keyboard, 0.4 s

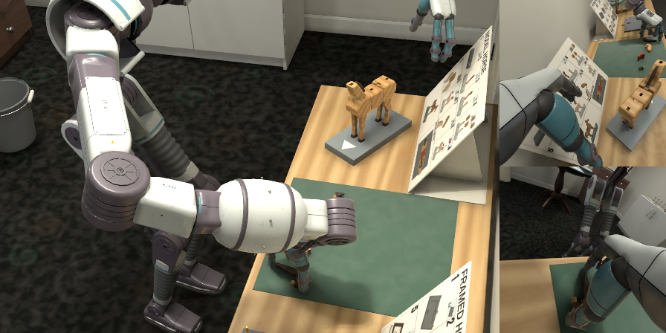R -6 1261 1065, -9 99 -6, -59 0 81, 65, tips 21 0 153, 21 116 155, 9 55 92. L 398 1042 1650, -23 97 -1, -29 -6 96, 119, tips 21 14 152, 30 -130 154, 6 -130 154. Camera 1290, -5 66 75, 100 7 0

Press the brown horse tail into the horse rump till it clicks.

R> f10 x1
